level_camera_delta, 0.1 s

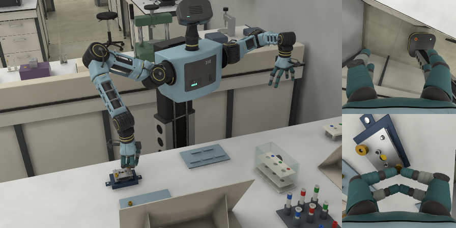R -199 933 1254, 7 100 0, 16 -1 99, 4, tips 19 -11 110, 19 10 109, -19 6 107, -19 -6 107. L 536 778 1732, 0 100 0, -81 0 -59, 112, tips 19 66 131, 19 -66 131, -19 -66 131, -19 66 131. Base. Camera 988, -2 48 88, 100 4 0

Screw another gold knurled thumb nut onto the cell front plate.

R493500490500578500496t500507495i500491493m500495496r500506496 L499500500 B500500500
